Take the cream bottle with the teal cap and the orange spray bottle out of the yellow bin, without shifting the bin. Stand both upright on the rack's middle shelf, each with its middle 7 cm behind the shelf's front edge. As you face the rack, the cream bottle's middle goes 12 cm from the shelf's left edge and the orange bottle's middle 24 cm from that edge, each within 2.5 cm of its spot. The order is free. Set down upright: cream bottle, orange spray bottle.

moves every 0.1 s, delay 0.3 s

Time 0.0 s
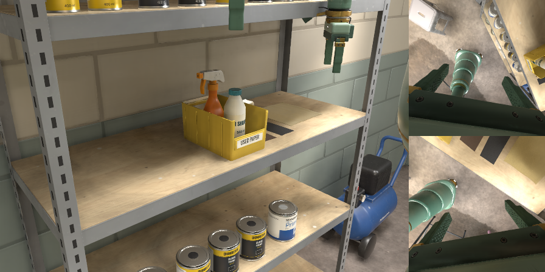C522 R593560521500600499511501599110e603435502 L511517400500600500509500600110e524459329

hold
R500499494501502502500
R498499485503504506500
R495500477505507510500
R490500472507509513497 L501499499
R483500473508510514500
R475500478508511514497
R468501484507511514500
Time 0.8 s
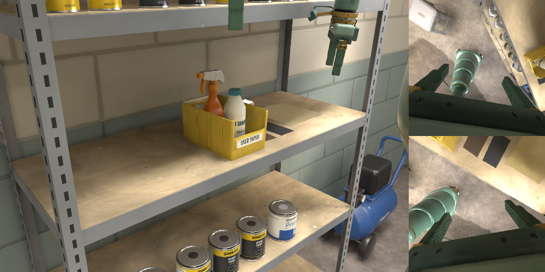C522 R592560514490599505519497598107e604433501 L511517400500600500509500600110e524459329

R463501488507510515496e498516508
R461500489508510515500e499521511
R461499490508511515497e503527513
R461499490508511515500e508535515
R461500490508510516497e512546516
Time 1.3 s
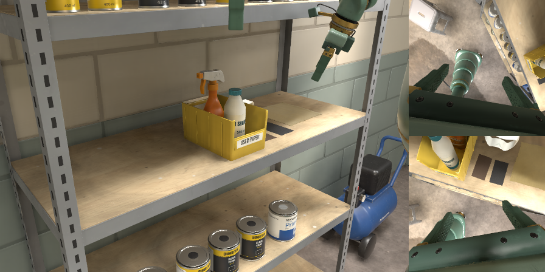C522 R576560504468592523539490592100e603437503 L511517400500600500509500600110e524459329

R461500491508510516500
R461499491508510515496
R462499491508511515500
R462498491509511515497
R464498492509511515500
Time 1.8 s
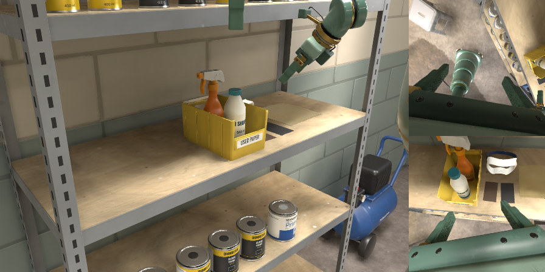C522 R556560499452576543559491580090e608458510 L511517400500600500509500600110e524458329

R465498492508510515500
R470498492507508513500 L500500499
R478499493505506509500
R487499495503503506500
R495499498501501503503
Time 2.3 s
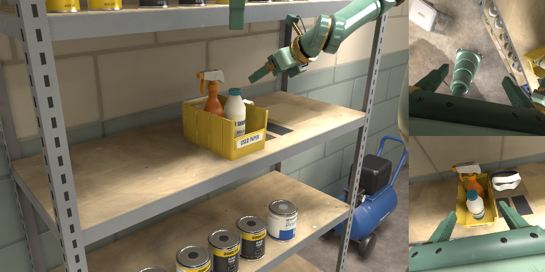C522 R537560495446556563575498566087e620504505 L511517400500600500509500600110e524459329

hold
R500500500500500500496
hold
hold
hold
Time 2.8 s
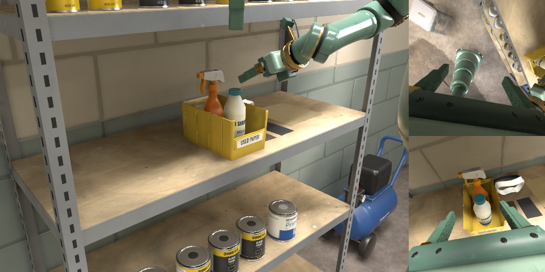C522 R532559493446550567578500563090e619516499 L511517400500600500509500600110e524459329

hold
R501500500 L501500500
R500505500e510518490 L500505500e501498500
R500513499e521541476 L500513499e503501501
R501521499e527556464 L500521499e503507501
R501525500e526558457 L501525500e502512502
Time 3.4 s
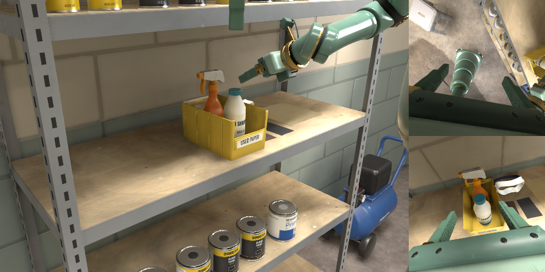C522 R532560493446550567578500563086e619516499 L511517400500600500509500600110e524459329

R501524500e520552458 L500524500e501514501
R501520500e514545464 L500520499e501514501
R501519500e511543463 L500518499e501514500
R501521500e509545454 L500520500e501515501
R501518500e506545447 L501518500e501513501
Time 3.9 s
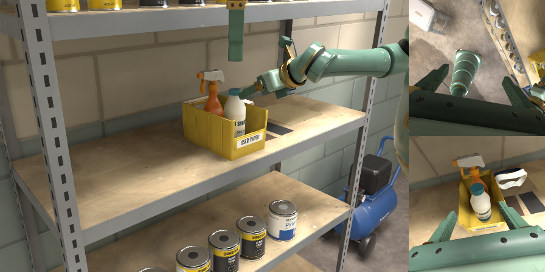C522 R532571493446551567578500563086e630542481 L511529400500600500509500600110e525463330

R501510500e500539445 L501510500e502508501
Re498523459 Le502502501
hold
hold
hold
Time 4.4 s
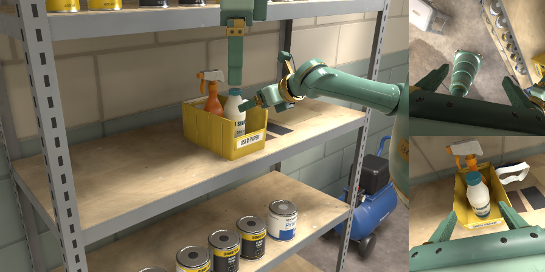C522 R532580493445551567578500563086e633564457 L511537400500600500509500600110e526470330

hold
R494507510501500500500 L500500499
R488513520
R483517527
R481519528
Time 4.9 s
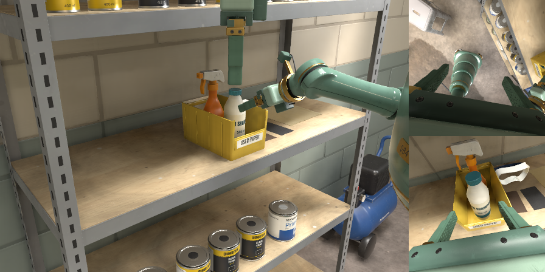C522 R532580494445550567578500563086e633566452 L511537400500600500509500600110e526469330

R481518526
R483515522
R487511516
R491508511
R495504506
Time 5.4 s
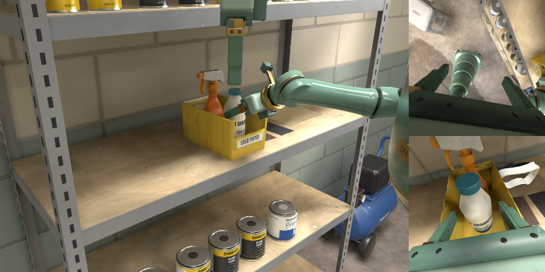C522 R522589507446550568578500563086e625566460 L511537400500600500509500600110e526469330

hold
hold
R501499499500500500460
R500500500500500500460
R500500500500500500460
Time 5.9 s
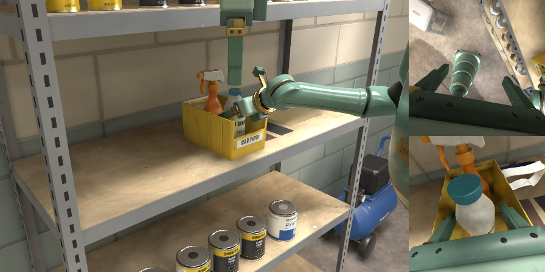C522 R519592511445550567578500563086e620565463 L511537400500600500509500600110e526469330

R500500500500500500490
R500500500500500500490
R500500500500500500490
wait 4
R501488499e502498505
R501476498
R502464499
R502460498
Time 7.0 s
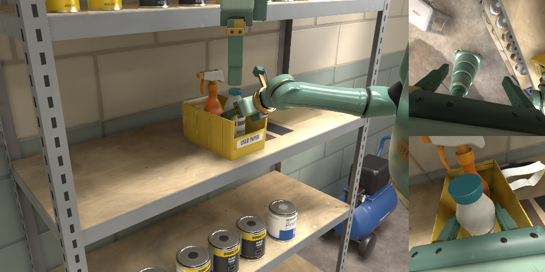C522 R519592511446550567578500563064e620565463 L511537400500600500509500600110e526469330

R501465498
R501475499
R500486500
hold
hold
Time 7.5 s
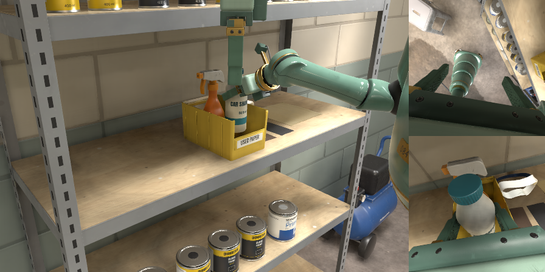C522 R520576510446550567578500563064e620565464 L511537400500600500509500600110e526469330

R501498499
R502498497
R509499489e510500497
R517499478
R524499466
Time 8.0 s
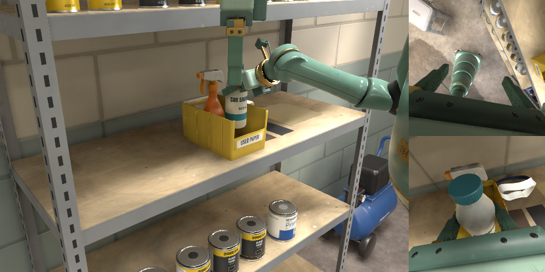C522 R520574510445550567578500563064e619565464 L511537400500600500509500600110e526469330

R528500457500499500500
R524501452500497500500e529501474
R513502450500494500500e523499481
R492505453500488500500
R472507458500484500500
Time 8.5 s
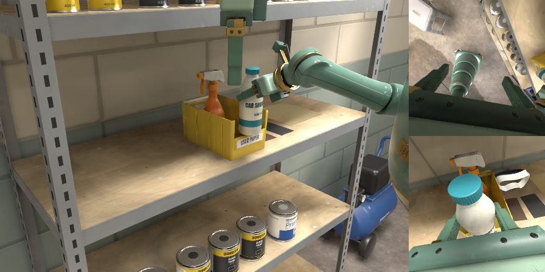C522 R530574495445550567577499564064e628566456 L511537400500600500509500600110e526469330

R459508462500482500500
R454508465500482500500e471502516
R452506468500483500500
R451505471499486500500
R450505474499488500500
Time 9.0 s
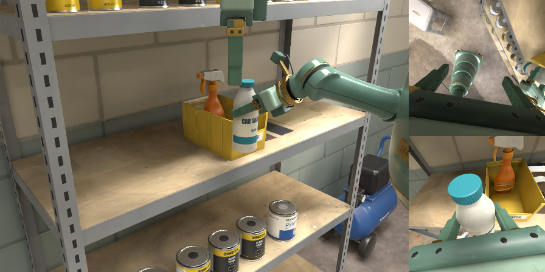C522 R520577472431550552559499580064e629567452 L511537400500600500509500600110e526469330

R449504475500490500500
R448503476500491500500e454498500
R448503476500491500500e454495500
R449503477499491500500e455492499
R450503477499491500500e455490496
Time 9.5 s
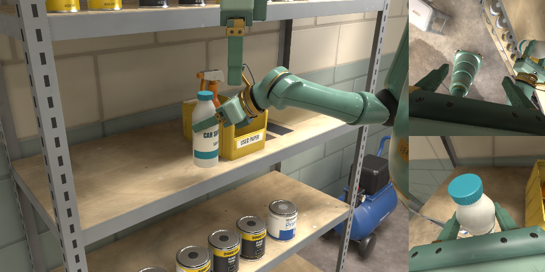C522 R493580458421550535540499591064e609568455 L511537400500600500509500600110e526469330

R450503477500491500500e455487495
R449503476500491500500
R449503476500491500500
R449503476499491500500
R450503477499491500500
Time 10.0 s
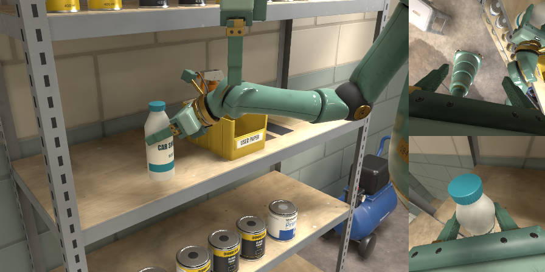C522 R466583447416550523526499597064e584564454 L511537400500600500509500600110e526469330

R454504479500492500500
R467510484500494500500
R481517490500496500500
R493518496
R499512499
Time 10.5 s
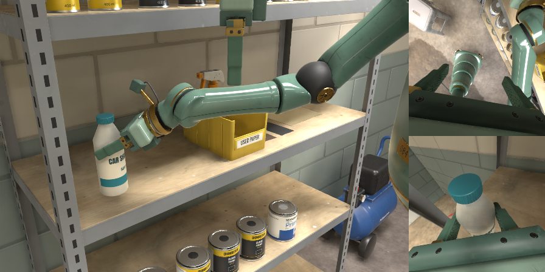C522 R440586435414549510511500599064e560551446 L511537400500600500509500600110e526469330

R501506500
hold
hold
hold
R500504499500500498526
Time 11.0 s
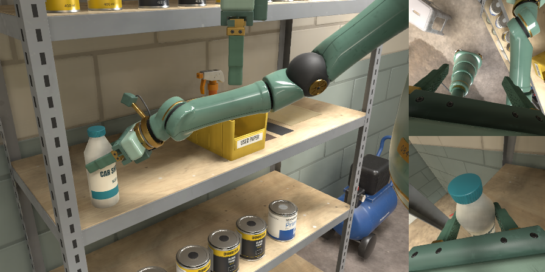C522 R437592434413548508509500600064e554545441 L511537400500600500509500600110e526469330

hold
hold
R500500500500500500500
R508497500
R521493499
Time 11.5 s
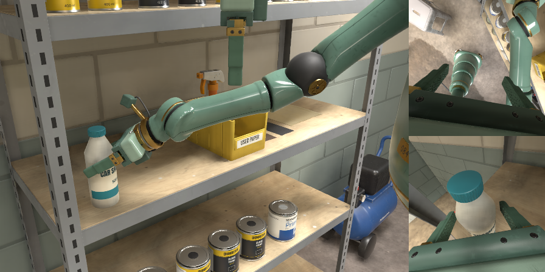C522 R437593433414550508509500600090e553545441 L511537400500600500509500600110e526469330

R534488498e536529522
R545484498e544530523
R550483503500502501494e547528521
R550485513500504501500
R547487524501506502488
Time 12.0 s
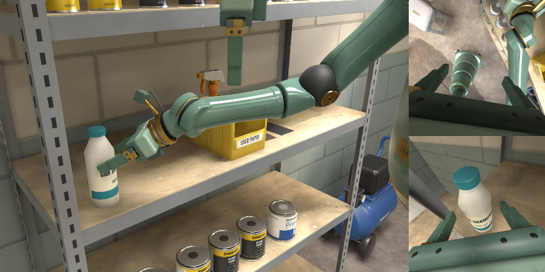C522 R447590433414550508509500600090e562553446 L511537400500600500509500600110e526469330

R544488533501508503500
R542490538501509503492
R542491539501510502500
R542490539501510502491e540503515
R542490539501510503500e540500515
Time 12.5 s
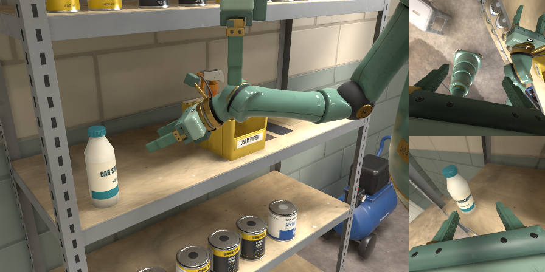C522 R472583444414548516518500598068e586564456 L511537400500600500509500600110e526469330

R542490539501510503492e541499513
R542491539501510503500e541497511
R541491541501510502493
R538491543501510502500
R534492546501510502497
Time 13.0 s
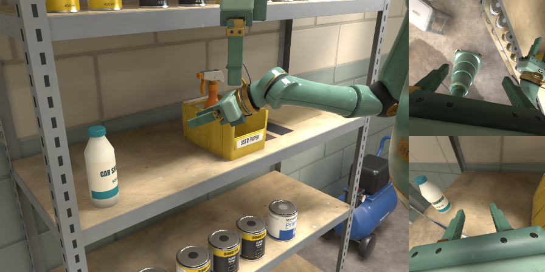C522 R494578464416544531535500594051e608565464 L511537400500600500509500600110e526469330

R528494550501509502500e526488515
R522496554501509501500e519487518
R516498557501509501500e511487518
R511498556500509500500e506488517
R508498553500508500500e501489516
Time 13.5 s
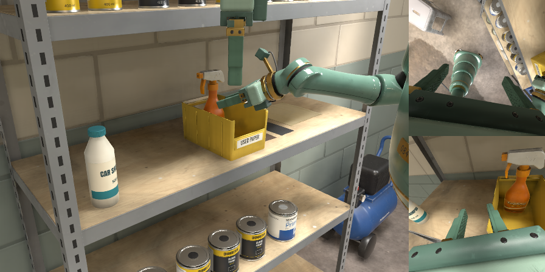C522 R512574488421541545550500587041e626561470 L511537400500600500509500600110e526469330

R507499545501507500503e500491513
R505499534501505500500
R503499520500503500496
R502499508
hold
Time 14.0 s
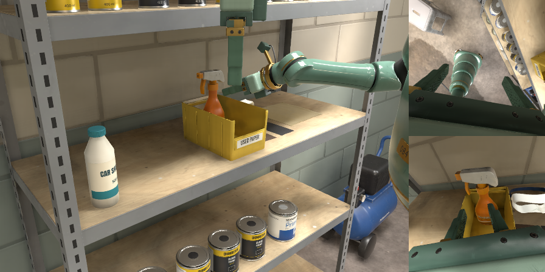C522 R517574515428540556561500579044e629554480 L511537400500600500509500600110e526469330

hold
hold
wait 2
R493505506
R486510512
R481513516
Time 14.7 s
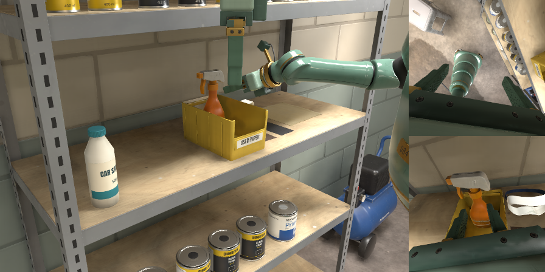C522 R518574518429540557562500578040e629553481 L511537400500600500509500600110e526469330

R479513517
R480511516
R483509514
R488507511
R491505508
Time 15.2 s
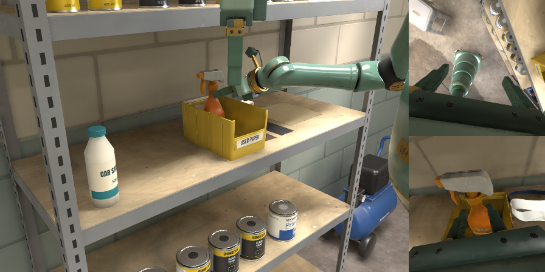C522 R509580525429540557562500578040e621554482 L511537400500600500509500600110e526469330

hold
hold
hold
hold
R500499500500500500460
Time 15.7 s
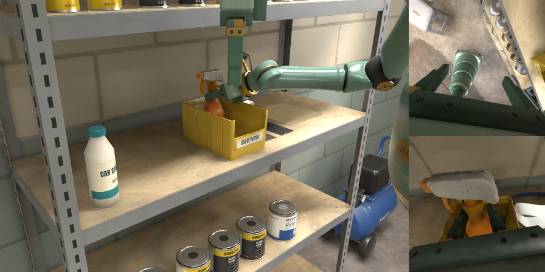C522 R504583530429540557562500578040e614554483 L511537400500600500509500600110e526469330

hold
hold
hold
hold
hold
R506492493
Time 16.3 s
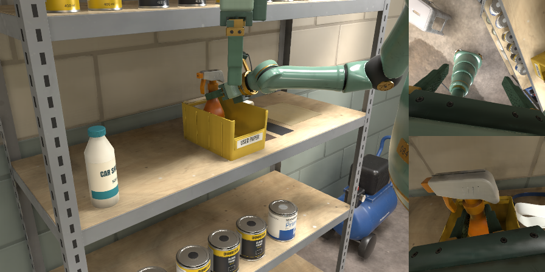C522 R504583530429540557562500578031e614554483 L511537400500600500509500600110e526469330

R513484485e516498500
R521476475e524499497
R526469468e527501494
R527468466e526502492
R523469470e522501492
R517475477e515500493
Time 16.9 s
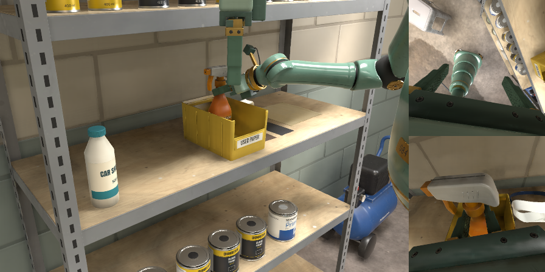C522 R510576522429541557562500578028e620553483 L511537401500600500509500600110e526469330

R512482484e510500495
R506489492
R502494497
hold
hold
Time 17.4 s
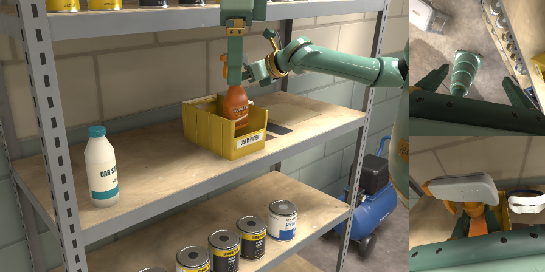C522 R520565510429541557562500578028e631554480 L511537400500600500509500600110e526469330

hold
hold
R501497499
hold
R501498499
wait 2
R509498487
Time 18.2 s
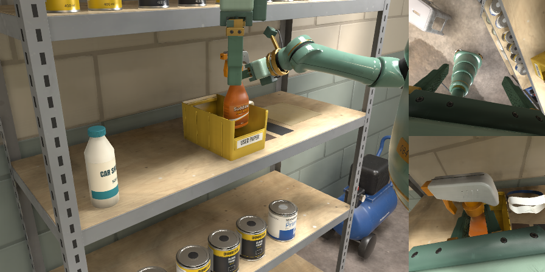C522 R520564510429541557562500578028e631554479 L511537400500600500509500600110e526469330

R518498475
R526498463
R528499456e525508472
R519501449501499501500e516510470
R503503448500497501500e502514470
R482505452500496501500e482518475
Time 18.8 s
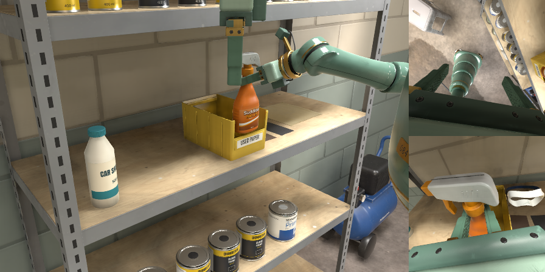C522 R528564499429541557562499578028e637556473 L511537400500600500509500600110e526469330

R466507458500495500500
R456507464500494500500
R452507468499494500500
R450507473499494501500e452510492
R449506478500495501500e452505495
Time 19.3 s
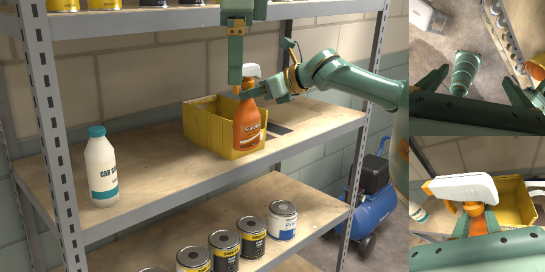C522 R522567474426540553558499581028e633564459 L511537400500600500509500600110e526469330

R447506483500495500500e451501496
R446506485500495500500e451498495
R446506485500495500500e452495495
R446506486500495500500e452492495
R446506486499495500500e452489495
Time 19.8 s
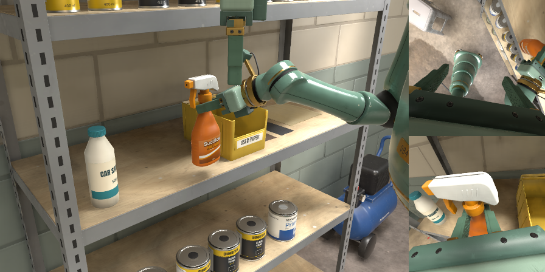C522 R494571463421540546550500586028e608569454 L511537400500600500509500600110e526469330

R449507487499496500500e455487494
R463512490500497500500
R479518494
R493519497500498500500
R499514498
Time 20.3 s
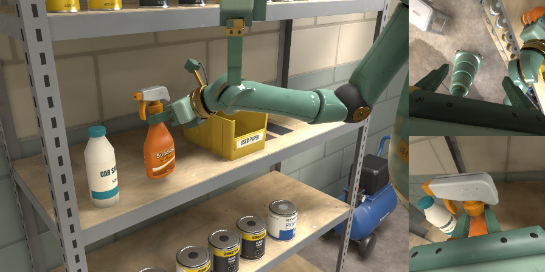C522 R466576456418540540544500590028e583564451 L511537400500600500509500600110e526469330

R501508500
hold
R501504500
hold
R501505500500500498515 L500500500
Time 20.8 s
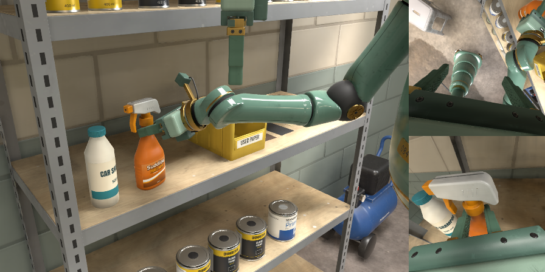C522 R462582455416539539542500591028e579562450 L511537400500600500509500600110e526469330

R501505500500500498512
hold
hold
R503499499
R511497495
